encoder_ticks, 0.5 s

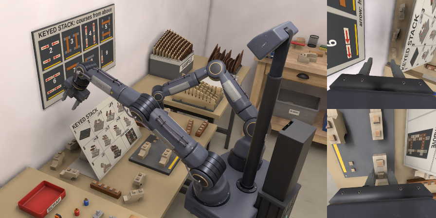R joints -8 56 19 76 -40 63 -64, 549 -43 97, 0 0 -100, 96 27 0, 29. L joints 4 51 6 26 -31 72 -80, 737 355 340, 49 14 -86, -83 -24 -50, 52. Torso joints 505. Base. Camera -399 1062 1105, 54 -66 -52, -75 -66 6
1961,2691,2262,2913,1596,2761,1325,29,2095,2625,2120,2346,1699,2866,1143,52,505,0,0,2048

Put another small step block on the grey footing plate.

1964,2727,2248,2922,1579,2715,1333,1,2095,2624,2120,2347,1699,2866,1143,52,505,0,0,2048
